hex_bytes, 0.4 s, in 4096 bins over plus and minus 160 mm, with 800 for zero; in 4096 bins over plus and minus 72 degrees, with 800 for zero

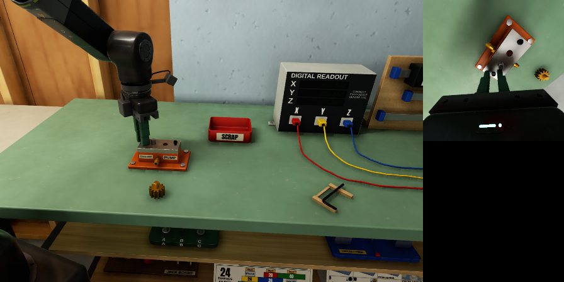R -170 349 625, 0 100 0, 60 0 -80, 16. Camera 415, 1 49 87, 100 -2 0

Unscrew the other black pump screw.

7FE7FF7FA800800800E12
